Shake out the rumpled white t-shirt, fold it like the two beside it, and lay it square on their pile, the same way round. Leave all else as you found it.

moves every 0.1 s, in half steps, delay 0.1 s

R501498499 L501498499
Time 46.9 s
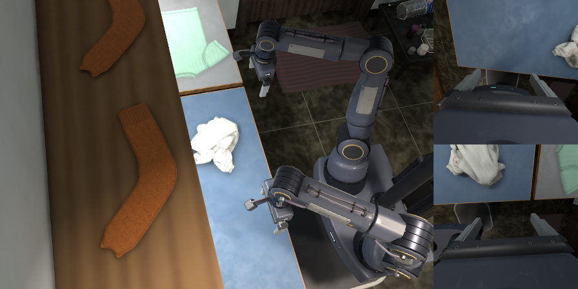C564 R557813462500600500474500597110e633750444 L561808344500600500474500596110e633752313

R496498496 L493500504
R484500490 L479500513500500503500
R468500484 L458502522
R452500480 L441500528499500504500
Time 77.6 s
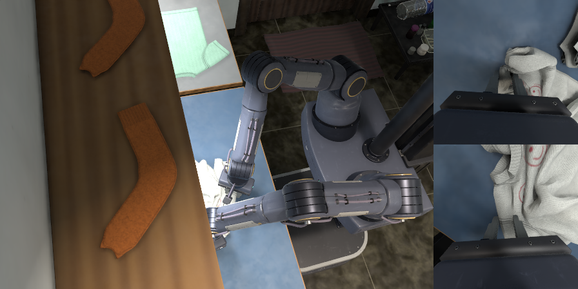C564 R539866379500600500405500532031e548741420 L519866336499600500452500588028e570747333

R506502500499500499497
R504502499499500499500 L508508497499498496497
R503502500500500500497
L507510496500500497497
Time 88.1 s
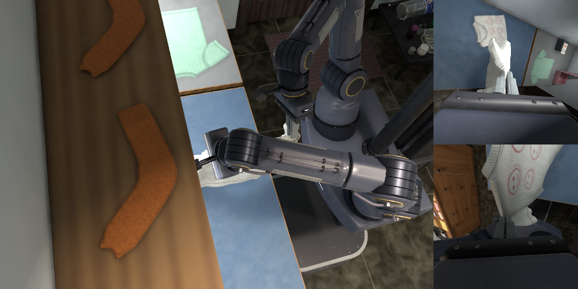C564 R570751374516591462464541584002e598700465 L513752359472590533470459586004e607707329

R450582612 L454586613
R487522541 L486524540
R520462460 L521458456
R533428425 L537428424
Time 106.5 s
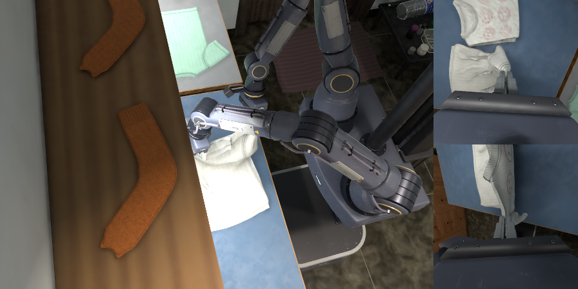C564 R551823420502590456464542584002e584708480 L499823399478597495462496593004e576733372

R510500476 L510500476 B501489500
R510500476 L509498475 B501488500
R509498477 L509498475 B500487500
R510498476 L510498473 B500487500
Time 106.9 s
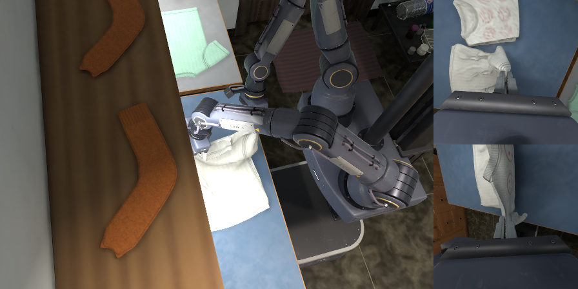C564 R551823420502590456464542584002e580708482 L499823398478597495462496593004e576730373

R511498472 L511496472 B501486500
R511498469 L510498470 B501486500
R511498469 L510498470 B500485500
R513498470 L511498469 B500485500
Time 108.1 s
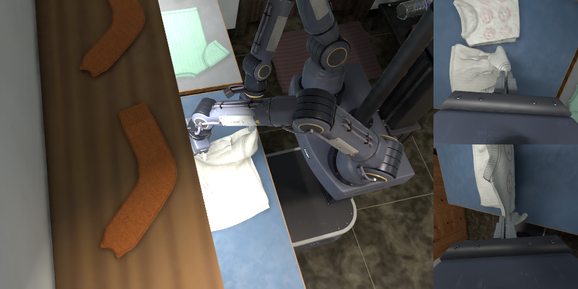C564 R551823420502590456464542584002e569707488 L499823398478597495462496593004e574723381

R513498468 L511498466 B501484500
R513498465 L511500466 B501483500
R513498468 L511498469 B501483500
R511500469 L511498469 B500483500
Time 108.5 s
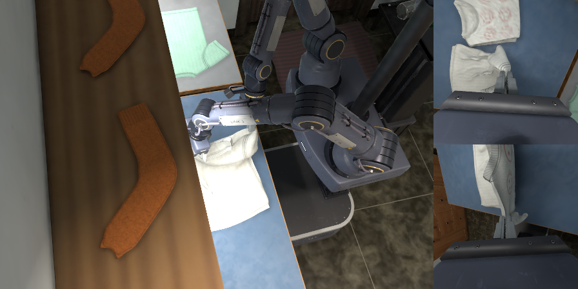C564 R551823420502590456464542584002e566707489 L499823398478597495462496593004e574721382

R511500469 L513498468 B500483500
R513498470 L513498468 B501484500
R511498472 L510498470 B501485500
R510498470 L510500470 B500486500
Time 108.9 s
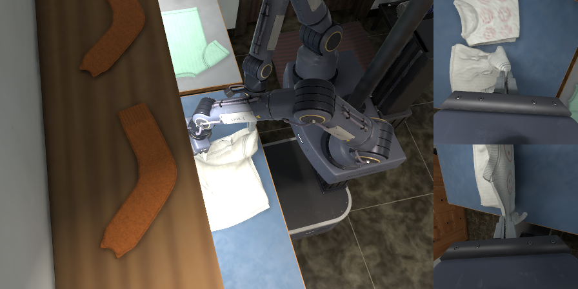C564 R551823420502590456464542584002e563707490 L499823398478597495462496593004e573720385

R511498472 L511498472 B500486500
R513498473 L511498475 B501486500
R510498476 L510498476 B501486500
R509500477 L507498476 B501487500
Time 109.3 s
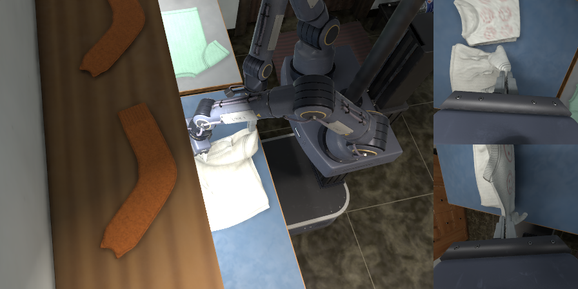C564 R551823420502590456464542584002e562707490 L499823398478597495462496593004e573718388

R510500479 L509498477 B500489500
R509498477 L509498477 B500489500
R509498480 L509498480 B500490500
R507500484 L506498483 B501491500
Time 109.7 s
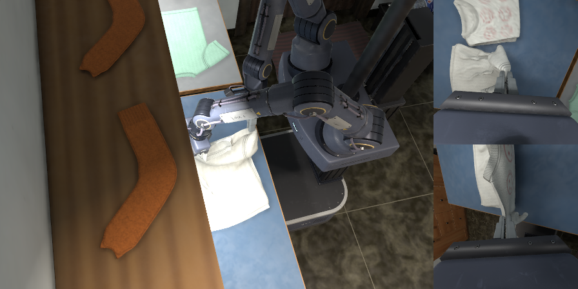C564 R551823420502590456464542584002e561707490 L499823398478597495462496593004e573718390

R507500484 L506498483 B501491500
R506498486 L506498486 B500492500
R507498487 L507498490 B500493500
R507498490 L507498490 B500495500
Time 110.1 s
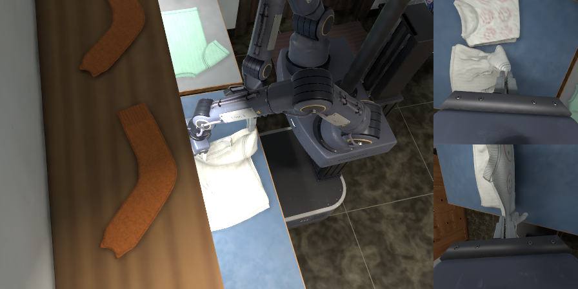C564 R551823420502590456464542584002e560707491 L499823398478597495462496593004e573717391

R504498490 L504500490 B500495500
R504498493 L503500492 B500496500
R504498496 L504498496 B500497500
L503498497
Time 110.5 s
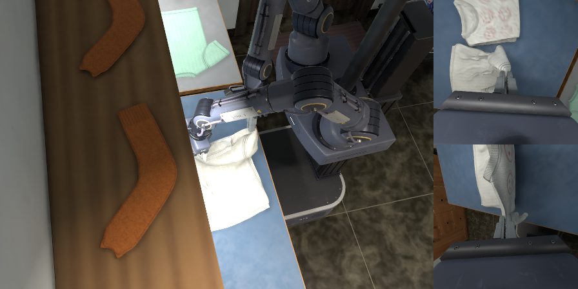C564 R551823420502590456464542584002e560707491 L499823398478597495462496593004e573717392

hold
hold
hold
hold
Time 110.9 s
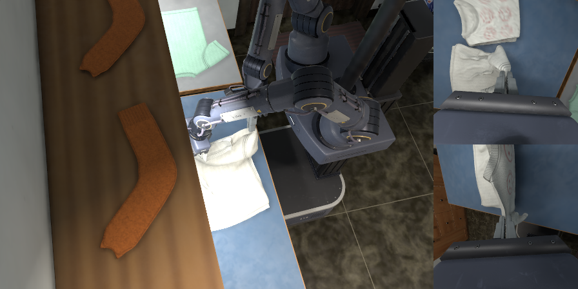C564 R551823420502590456464542584002e560707491 L499823398478597495462496593004e573717392

hold
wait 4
R499504507 L499504507497500500500
R496510513 L496510513496498499500
R491518523497502500500 L491518520493498499500
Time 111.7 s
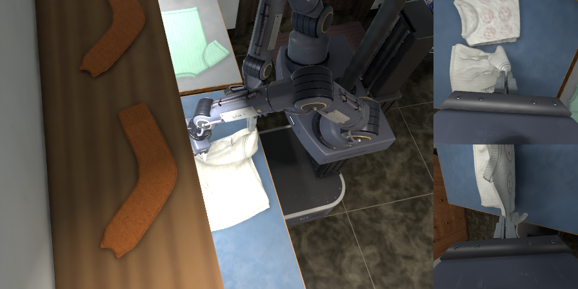C564 R551823420502590456464542584002e560707491 L499824398478597495462496593004e572717393

R489524525 L490522524492498497500
R489526528497500500500 L490524530490498499500
R487526530499500501500 L490524530490498499500
R487526530499502501500 L489522528490496499500
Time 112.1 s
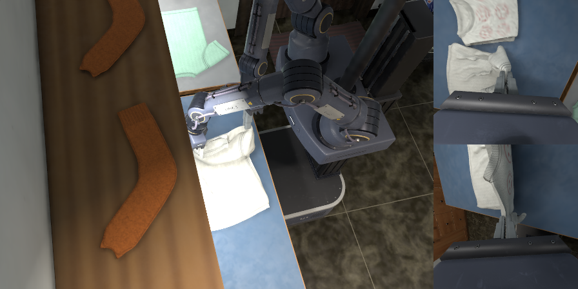C564 R548828425502589454465543583002e554710494 L496829403480597489461502592004e567721400

R489526528497502500500 L489522528492496497500
R489526528496502501500 L489522528492498497500
R489526528 L487522527489498497500
R489524528 L487522527489498497500
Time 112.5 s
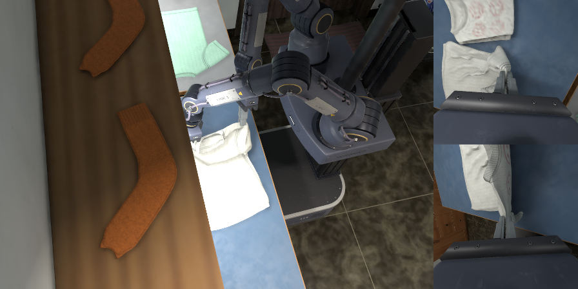C564 R545834432500588453465545583002e547714498 L493834410483597482459509591004e562726409

R489524528499502501500 L489522528492498497500
R487526527497502500500 L489524528492496497500
R487526527497500500500 L487524527490496499500
R489524528497500500500 L489524528490498499500
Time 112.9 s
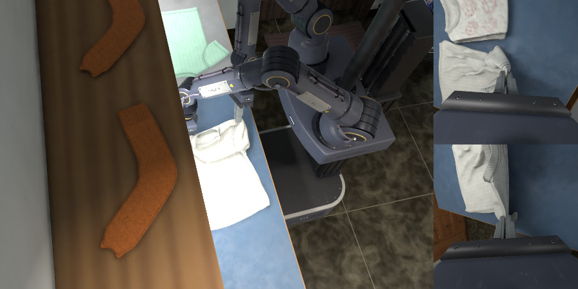C564 R542840438499587451466546582002e541720503 L490839416486596475457517589004e557733418

R491524528497498500500 L490522530490498499500
R491522528496496499500 L491522528490498499500
R491522528496496499500 L491522528492498497500
R491522528496494499500 L491522528490498496500
